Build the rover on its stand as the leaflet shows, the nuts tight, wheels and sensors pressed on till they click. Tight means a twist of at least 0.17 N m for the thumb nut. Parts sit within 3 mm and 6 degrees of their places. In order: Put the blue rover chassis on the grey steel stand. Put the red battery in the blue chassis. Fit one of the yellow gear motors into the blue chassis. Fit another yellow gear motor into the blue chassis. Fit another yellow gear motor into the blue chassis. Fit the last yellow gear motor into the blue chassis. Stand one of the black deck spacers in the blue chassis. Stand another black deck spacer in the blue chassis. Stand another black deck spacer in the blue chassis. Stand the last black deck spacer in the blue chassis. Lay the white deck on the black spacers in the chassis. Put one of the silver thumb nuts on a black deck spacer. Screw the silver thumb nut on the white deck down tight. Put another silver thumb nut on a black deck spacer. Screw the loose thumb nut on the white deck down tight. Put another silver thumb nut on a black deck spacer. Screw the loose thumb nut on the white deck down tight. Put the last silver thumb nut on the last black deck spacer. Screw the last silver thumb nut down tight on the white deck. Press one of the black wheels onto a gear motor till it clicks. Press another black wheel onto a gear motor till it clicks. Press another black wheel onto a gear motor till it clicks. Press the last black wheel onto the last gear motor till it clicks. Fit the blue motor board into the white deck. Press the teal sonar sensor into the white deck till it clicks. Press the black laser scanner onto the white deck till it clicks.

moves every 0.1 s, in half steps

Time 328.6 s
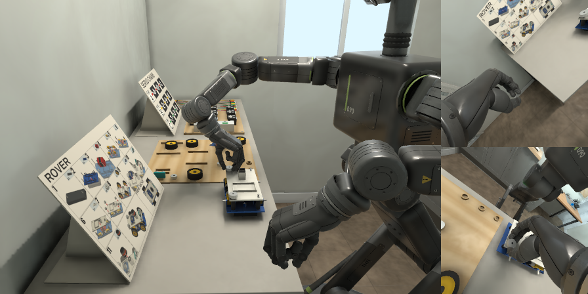C522 R507613495500600500599500490016t514530624i524561625m506560625r491540561l479539555e522541551 L530596364500600500597500477005t515463624i524444625m506443625r490460566l478461560e630539342

R502500506497630500500r500500497l500500498
R502500506498632501500l500500498e543492611
R502498506498632501500e551484609
R504498505499626498500t504514496r499501498l500501498e552476594
R504500505497610500500
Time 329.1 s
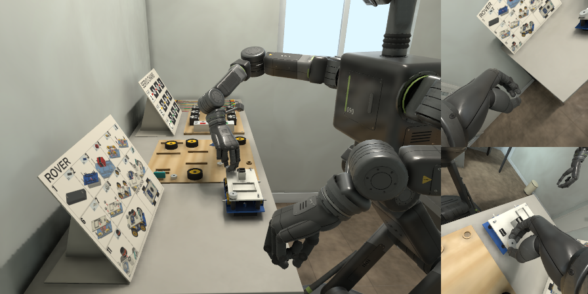C522 R507613495500600501537501407015t514530624i524561625m506561625r490541558l479540552e532539576 L531596364500600500597500477005t515463624i524444625m506443625r490460566l478461560e630540342

R505500504497596500500e535460549 Le498498501
R505500504498582501500i498493498r500501499l500501499
R505500504498566501500
R505500504500552500500
R505500504500546500500t505514496r500501499l500501500
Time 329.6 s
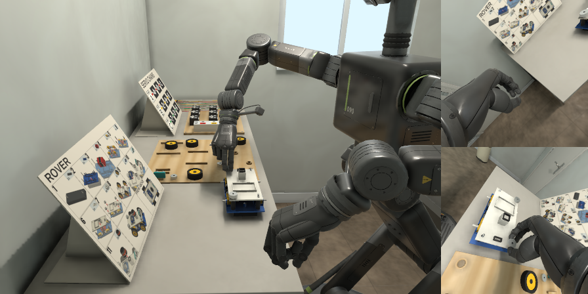C522 R507613495500600500477500403016t514531624i524562625m506561625r490542557l478541551e537528582 L530596364500600500597500477005t515463624i524444625m506443625r490460566l478461560e630540342

R507500502500544500500e502468493
R507500502500544500500e506508511
R508500501499550498500e510552530
R507500502500564500500e510580533 Le500500500
R505500504500574500500e506586521
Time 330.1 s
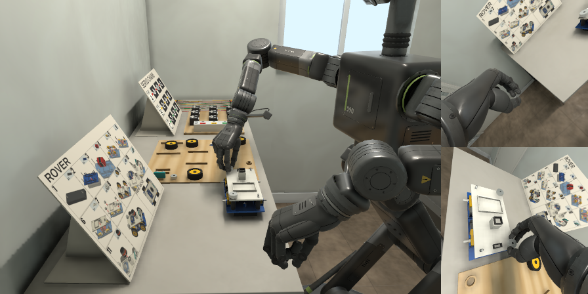C522 R507613495500600500437500423015t515531624i524562626m506561625r490542556l478542551e539532585 L530596364500600500597500477005t515463624i524444625m506443625r490460566l478461560e630539342

R505500504500584500500
R506500501500598500500t503512496i499492497r500501500
R504500499501612502500
R504500499501622502500e441532407
R504498499501626502500t501512497i498491497
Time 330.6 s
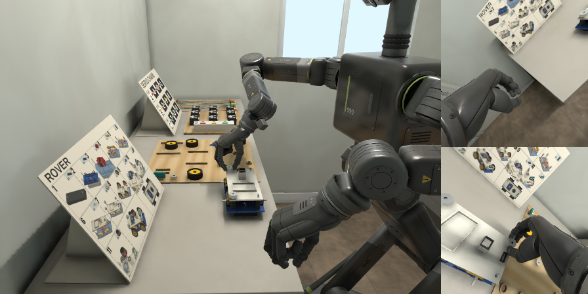C522 R507613495500600500400500492015t517531624i524562625m506561625r490543556l478542551e531544575 L531596364500600500597500477005t515463624i524444625m506443625r490460566l478461560e630540342

R504498499500630500500e448528381
R504500499500626500500e456498380
R504498499503604500500e466464397
R504498499503576500500e479454420
R504498499502544499500
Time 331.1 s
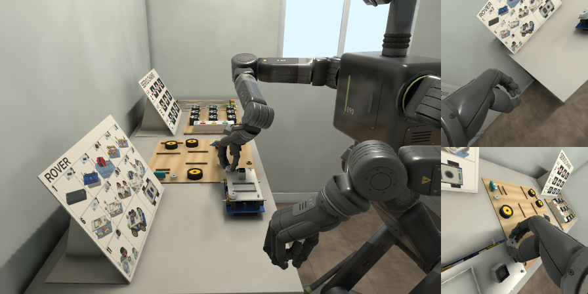C522 R507613495499600500438500579015t516531624i524562625m506561625r490543556l478542551e522542551 L530596364500600500597500477005t515463624i524444625m506443625r490460566l478461560e630540342

R504498502500518500500
R504498502
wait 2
Rt500507498i499496499m500496499
R503496500t500499500i500499500m500499500
Ri500501500m500501500
R504496502500496500500t500498500i500501500m500501500
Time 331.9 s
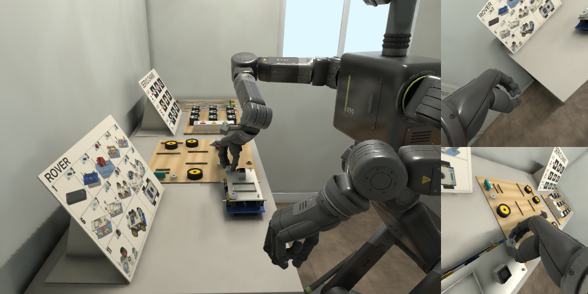C522 R507612495500600500441500581018t516529624i524563626m506562626r490543556l478542551e521541549 L530596364500600500597500477005t515463624i524444625m506443625r490460566l478461560e630540342

R504494502500476500500t500498500i500502500m500502500e503484513
R502492503500448500500t500497500i500502499m500502499
R500490503500414500500t500496500i499505499m500507499r500498503l501498502
R501492504500388500500t499496500r500497504l500499503e526462583
R501492504500372500500r500498507l500498506e539466603
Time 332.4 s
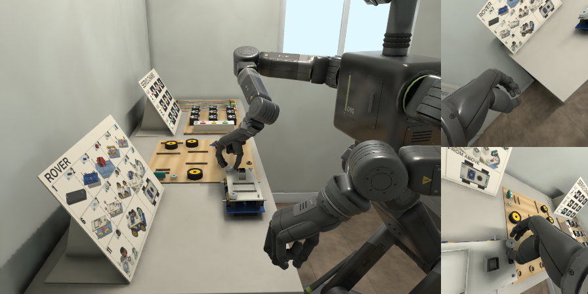C522 R507611495500600500408500540029t516525624i523569625m506569625r490541559l478540553e524536559 L531596364500600500597500477005t515463624i524444625m506443625r490460566l478461560e630539342

R502496503500370500500m500501500e551474612
R502498503500372500500r500500504l500500503
R502498503497376500500l501500502e558478589
R500496503497392500500r500500502
R500496503497414500500
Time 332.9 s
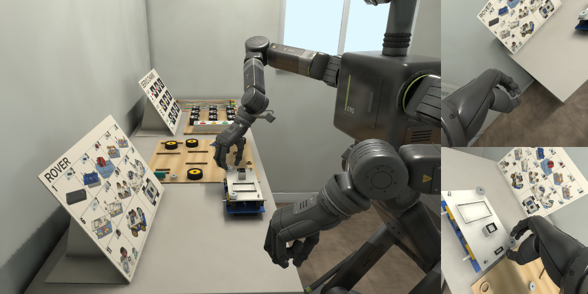C522 R508611495500600501420501439031t515524624i523570625m506570625r490540565l479539558e537529581 L531595364500600500597500477005t515463624i524444625m506443625r490460566l478461560e630539342

R500500503497424500500l500500501e513452500
R498498501497432500500
R496496501498446501500e496434465
R496496501500458500500e495462474
R497498502500464500500
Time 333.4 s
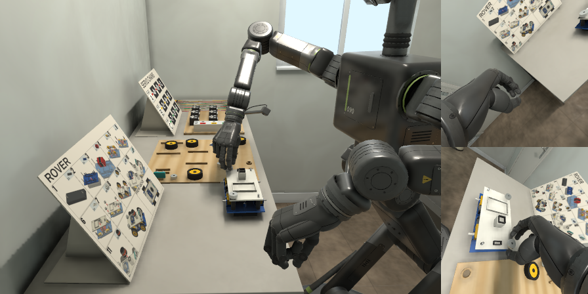C522 R508611495500600500462500408031t515524624i523570625m506570625r490540566l479539559e537517577 L531596364500600500597500477005t515463624i524444625m506443625r490460566l478461560e630539342

R498498501498462501500
R500500503500462500500e502574536
R501500504500462500500
R501500504500454500500
R501498502500434500500
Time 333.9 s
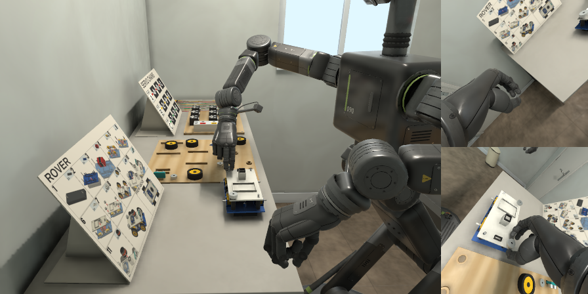C522 R507611496500600500490500400031t515524624i523570625m506570625r490540566l479539559e537530583 L531596364500600500597500477005t515463624i524444625m506443625r490460566l478461560e630539342

R500498500500418500500
R500498500500402500500e465540454
R500500500500386500500e453526425 Le500502500
R500500500500374500500
R499496498500370500500e450512392
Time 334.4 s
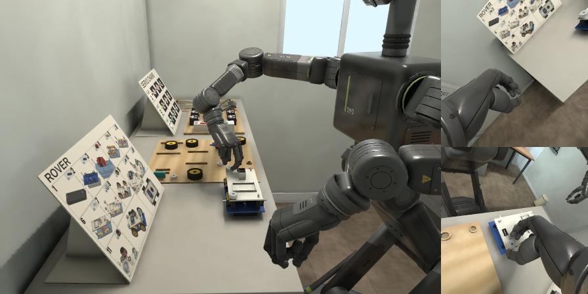C522 R507610495499600500573500432031t515524624i523570625m506570625r490540566l479539559e528540570 L530595364500600500597500477005t515463624i524444625m506443625r490460566l478461560e630540342

R500502500502370499500e459506391
R500498500501370502500
R501502502501370502500e475492398
R501504502502370503500
R500506503502382503500t500505500i500497500m500496500
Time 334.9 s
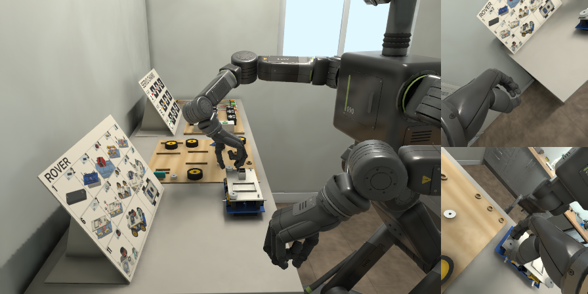C522 R507611495500600498594500535031t515524624i523570625m506570625r490540566l479539559e521540546 L530596364500600500597500477005t515463624i524444625m506443625r490460566l478461560e630539342

R500508503502408503500e495490454
R499506506504438502500m500496500
Rt500504500i500497500m500495500
R500498503501492502500t500499500
Ri500497501m500495500
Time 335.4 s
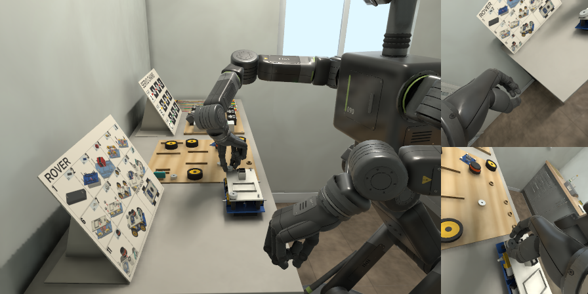C522 R507612495500600500567500574021t515528625i523566625m506563625r490540566l479539559e520538539 L530596364500600500597500477005t515463624i524444625m506443625r490460566l478461560e630539342

R501500502500512500500i500497501m500495500
R502500503500536500500i500496500m501500500
R500500503498570501500i500494500e501512524
R500500503498602501500i500494500m500502500
R500500503498622501500t500503499i500499499m500497499e511512570
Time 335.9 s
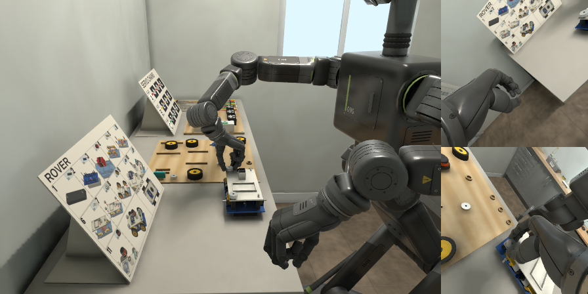C522 R507613495499600500592501540020t515527624i524561626m507563626r490540566l479539559e520540544 L530596364500600500597500477005t515463624i524444625m506443625r490460566l478461560e630539342

R501500504500630500500t501509498i499497498m499494498r500500499l500500499
R501498502498630501500t501514496i499495497m499492497r500500497l501500497e525498594
R502496503497630500500t502514497i499494498m499492497
R502496503497630500500i499494498r500500497l501501497e545490611
R502498506497630500500r500500497l500500498
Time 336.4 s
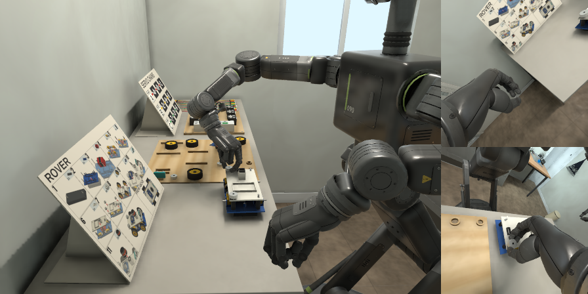C522 R507613495500600501576501435016t515530624i524560625m506561625r490540563l479540556e527541568 L530596364500600500597500477005t515463624i524444625m506443625r490460566l478461560e630539342

R504496505498620501500t501512497l500500498e550472588
R504496505498604501500m500492497r500500497l500500498 Le500498500
R502498503498592501500e533456540
R502500503498578501500t502511497m500491496r500501497l500501498
R502496503500562503500
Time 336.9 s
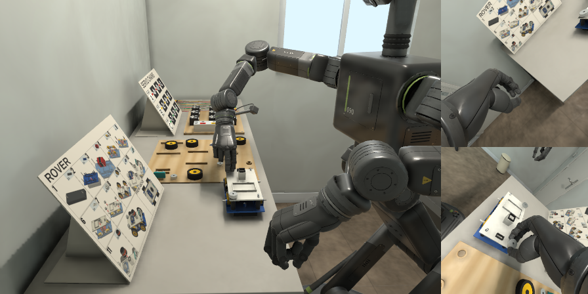C522 R507613495500600500503500400016t514530624i524561625m506562626r491540559l479540553e537533582 L531596364500600500597500477005t515463624i524444625m506443625r490460566l478461560e630540342

R502498503501550502500
R502498503500546500500r499501499l500501499e501456489
R504498505500546500500e505486504
R505498504500546500500e508522517
R505500504501556502500r500501499l500500499e508554524
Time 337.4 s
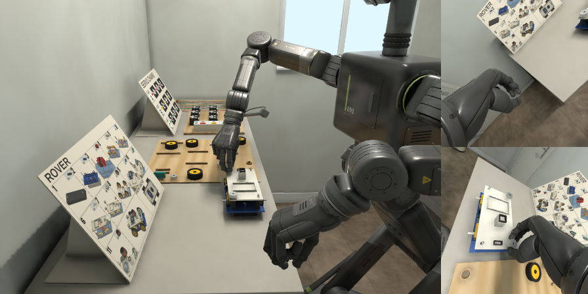C522 R507613495501600500456500410016t514530624i524561625m506562626r490542557l478542552e538527583 L530596364500600500597500477005t515463624i524444625m506443625r490460566l478461560e630539342

R504498505501568502500
R504498505501578502500
R502498503501590502500
R502498503501606502500e460528448
R502498503501620502500
